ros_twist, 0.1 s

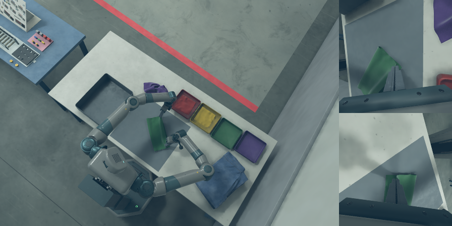R 471 -141 839, -29 26 -92, -69 61 39, 2. L 651 54 838, -44 8 -89, 89 11 -43, 1. Base. Camera 24 -356 2976, 30 16 -94, 58 -81 5

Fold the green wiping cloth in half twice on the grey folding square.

right_twist: {linear: {x: -0.002, y: -0.002, z: -0.029}, angular: {x: 0.03, y: 0.02, z: 0.00}}
right_gripper: {position: 0.001}
left_twist: {linear: {x: -0.003, y: 0.004, z: -0.024}, angular: {x: 0.06, y: 0.00, z: 0.00}}
left_gripper: {position: 0.000}
cmd_vel: {linear: {x: 0.000, y: 0.000}, angular: {z: 0.00}}
